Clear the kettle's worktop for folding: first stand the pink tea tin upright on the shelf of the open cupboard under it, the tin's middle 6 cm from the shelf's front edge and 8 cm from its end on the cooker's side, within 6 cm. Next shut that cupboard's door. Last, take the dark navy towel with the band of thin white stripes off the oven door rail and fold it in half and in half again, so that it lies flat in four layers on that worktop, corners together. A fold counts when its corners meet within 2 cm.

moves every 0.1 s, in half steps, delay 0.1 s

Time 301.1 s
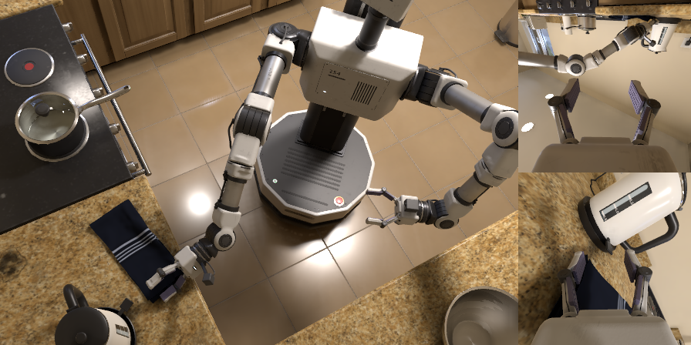C565 R458836317426516435457414528062e518791420 L603820374401500510490500401077e680751400

R528484488500496500500
R529470498
R527458508
R530456517500498498500
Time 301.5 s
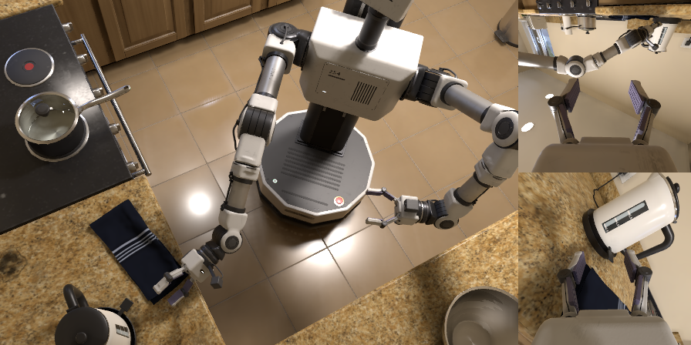C565 R464831313428516433456414527062e521790420 L603820374401500510490500401077e680751400

R535460522503500496500
R540464528
R545470533505502497500
R554474541505504495500
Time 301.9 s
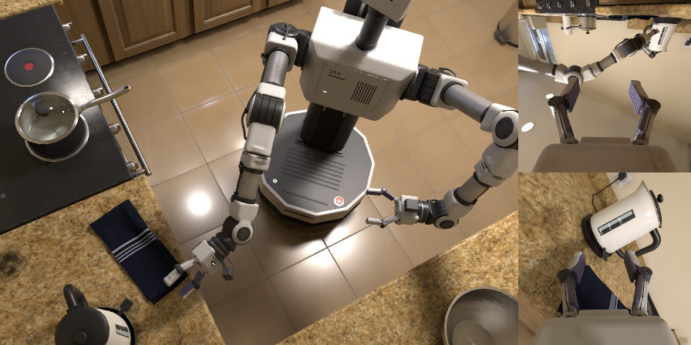C565 R472824317428517433455415526062e527778422 L603820374401500510490500401077e680751400

R562474546505508495500
R569478553505510495500
R568484555505510493500
R545490539
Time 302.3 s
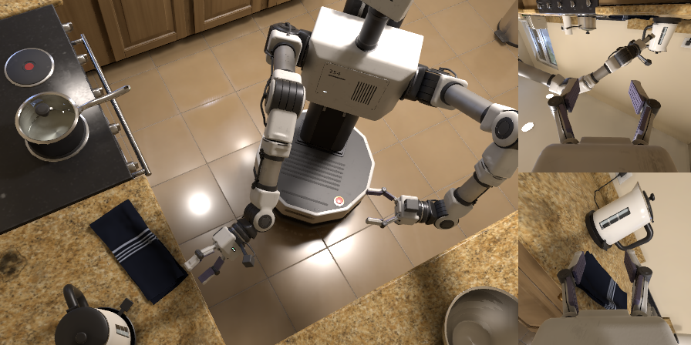C565 R486819327426522436453416526062e538765426 L603820374401500510490500401077e680751400

R516496517502504498500
hold
hold
hold
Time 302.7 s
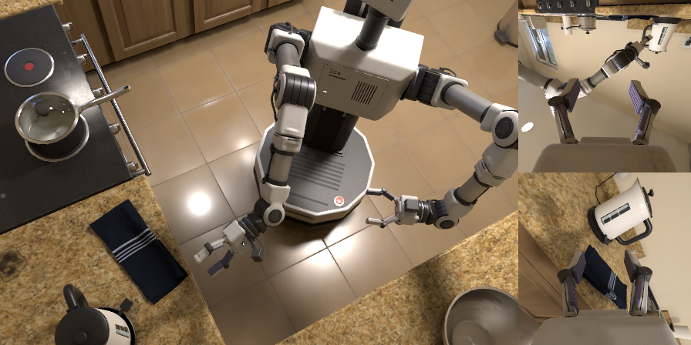C565 R489818330425524439452416526062e544762428 L603820374401500510490500401077e680751400

hold
R501496504
R501498504
hold
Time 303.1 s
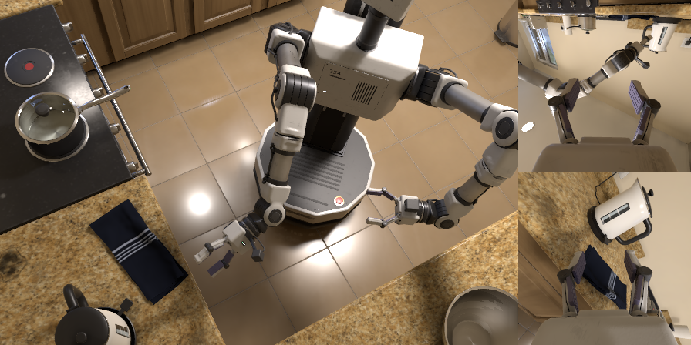C565 R490818330425524439452416526062e544761428 L603820374401500510490500401077e680751400

hold
hold
R489510490500492488497
R479522477500484474495
R472528471499480467500
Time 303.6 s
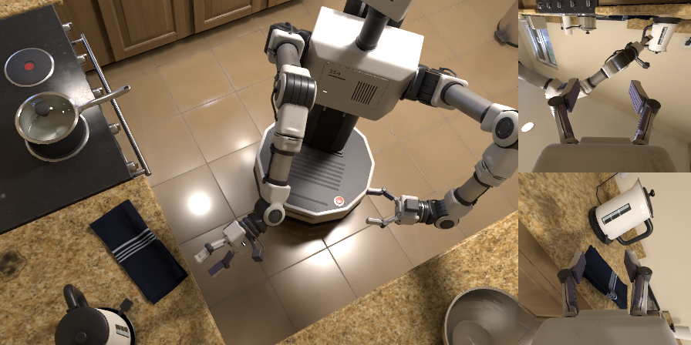C565 R490818330425524438452416525062e543761428 L603820374401500510490500401077e680751400

R473526476499478467500
R477524480499478467500
R478522486501478468495
R477522490501478468500
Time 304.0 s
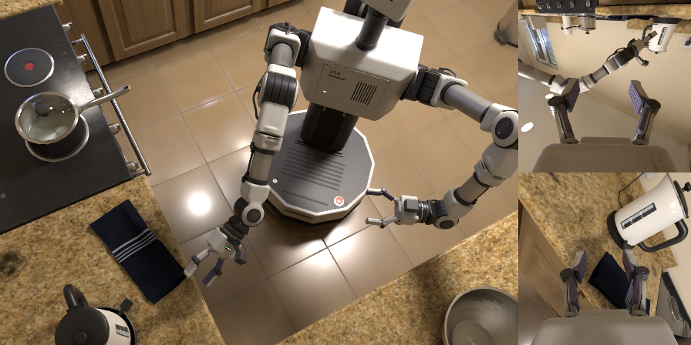C565 R484825323444540428429431516057e532762429 L603820374401500510490500401077e680751400

R477520494501478468500
R476518500501478468500
R477518507501478468495
R478518513501480468500
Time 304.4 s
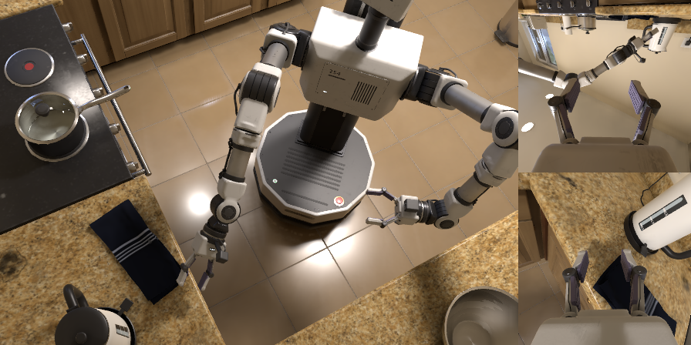C565 R480829321462550422416446506052e520764431 L603820374401500510490500401077e680751400

R477516519503480468497
R476514527503478468500
R474514535505478468497
R474512540505478468500
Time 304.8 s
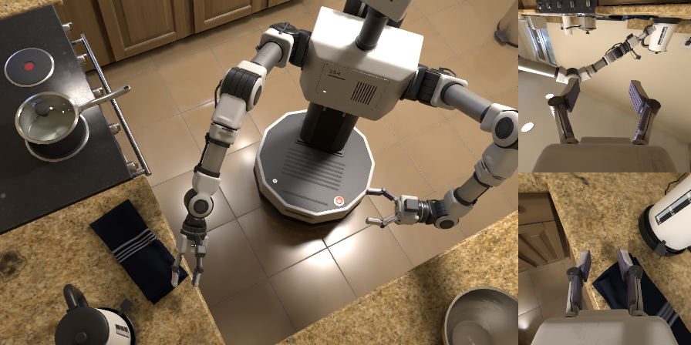C565 R476832323485558420406466493044e508766434 L603820374401500510490500401077e680751400

R475512547507480469497
R474512553507480469500
R475510555507480471500
R482506538505488481500
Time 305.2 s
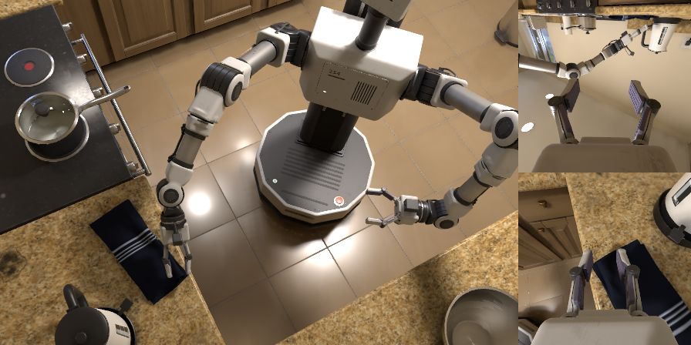C565 R470835332514561422403491476038e496769439 L603820374401500510490500401077e680751400

R493502517
hold
hold
hold
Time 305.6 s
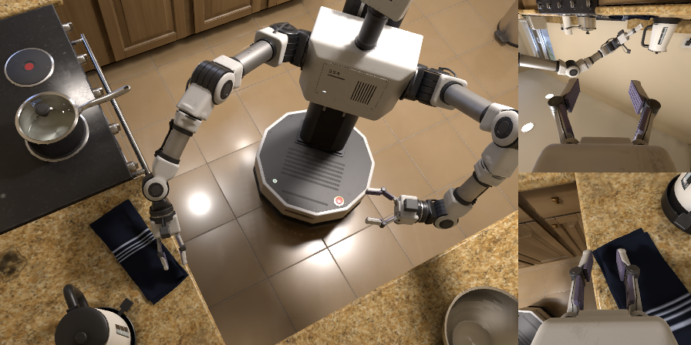C565 R467836337523561424404500471038e491771441 L603820374401500510490500401077e680751400

hold
hold
R500498502
hold
hold
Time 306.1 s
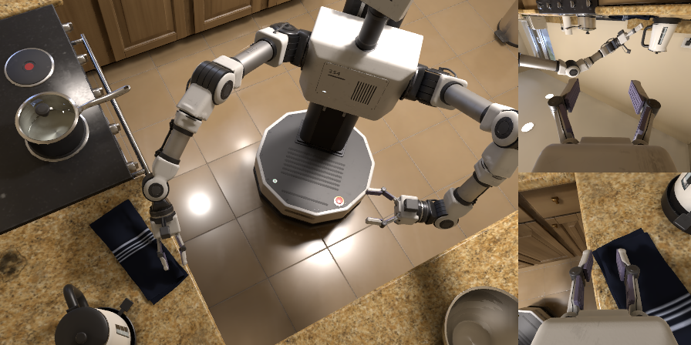C565 R467836336523561424404500471038e491771441 L603820374401500510490500401077e680751400

hold
R508512489502494500500
R514524476504492501500
R516530472504490503500
R513524480504490503497
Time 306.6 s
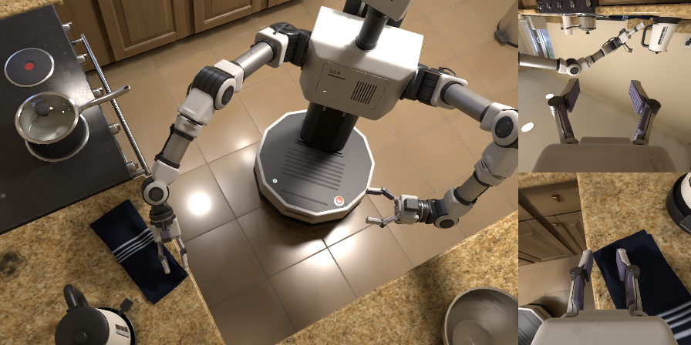C565 R468839334525563426405500468038e492776438 L603820374401500510490500401077e680751400

R508514489
R505506495
hold
hold
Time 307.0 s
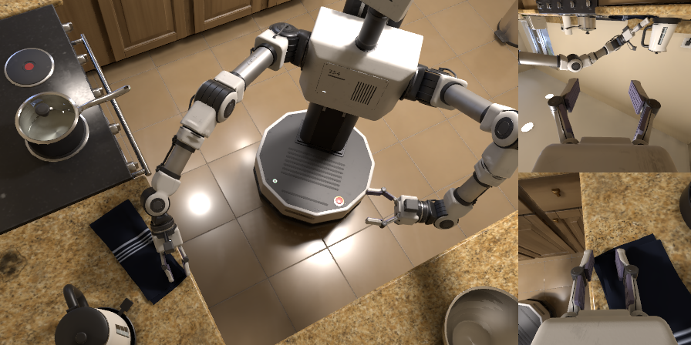C565 R470843330528564429407500464035e493783434 L603820374401500510490500401077e680751400

hold
R501500504500500500487
hold
R502498502
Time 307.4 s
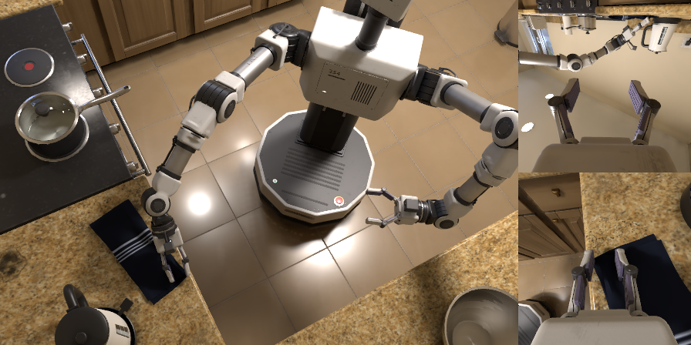C565 R470843330528564429407500464027e493783434 L603820374401500510490500401077e680751400

hold
hold
R501498504
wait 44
R502498502500500500490
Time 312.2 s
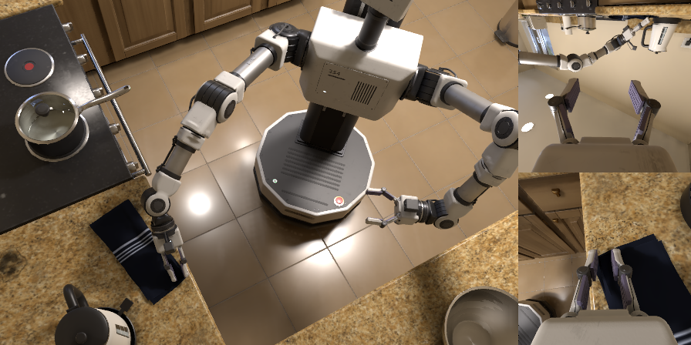C565 R470843330528564429407500464022e493783434 L603820374401500510490500401077e680751400

R502498502500500500490
R501498504498500500490
R501498504498500500497
hold
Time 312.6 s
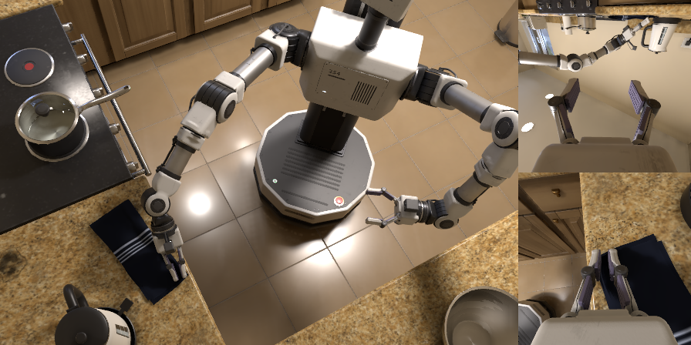C565 R470843330528564428407500464008e493783434 L603820374401500510490500401077e680751400

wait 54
R502496502
R504492501
R508490499
R512490498
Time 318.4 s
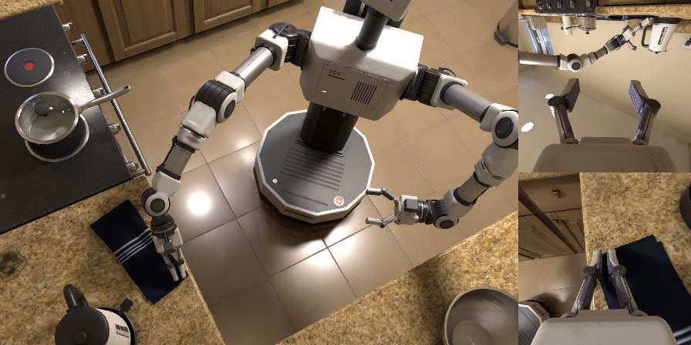C565 R470843330528564428407500464008e493783434 L603820374401500510490500401077e680751400

R513494496
R513496496
R511498496
hold
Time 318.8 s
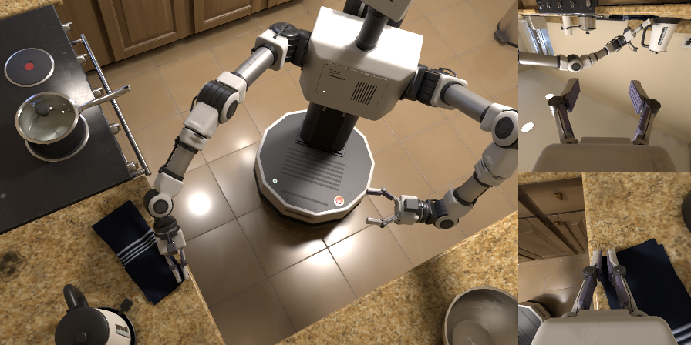C565 R472842329528564428407500464008e495783433 L603820374401500510490500401077e680751400

hold
hold
R504490503
R506484501
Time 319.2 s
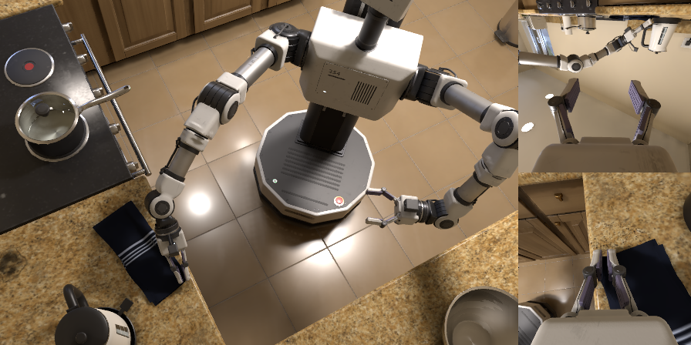C565 R473842328528564428407500464008e495783433 L603820374401500510490500401077e680751400

R510484498
R515488494
hold
hold
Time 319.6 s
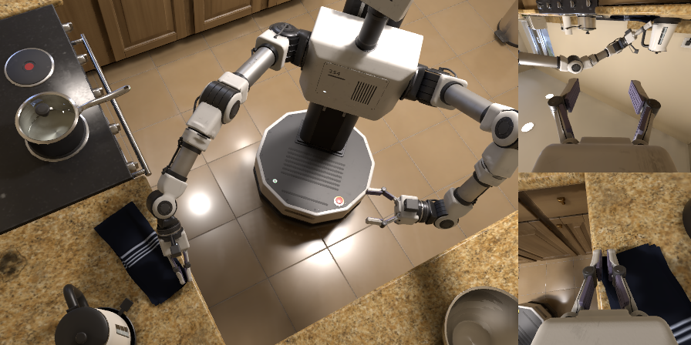C565 R475839327528564428407500464008e496782433 L603820374401500510490500401077e680751400

hold
hold
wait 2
R502506502
R500514502
